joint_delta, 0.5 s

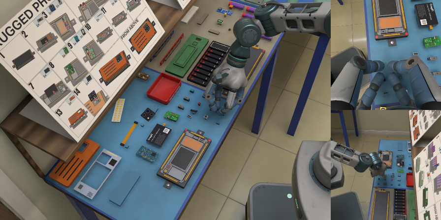R joints 114 -84 22 102 -45 45 83, 409 -177 60, 26 43 -87, 28 -89 -35, 16, tips 0 -17 156, 17 0 156, 0 18 156, -17 0 156. Torso joints 483. Base. Camera 434 551 1061, 12 -58 -81, -99 -10 -8

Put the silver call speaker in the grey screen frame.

R436571543428475523526505t500497501i503500502m500502502r498500502 B500500500
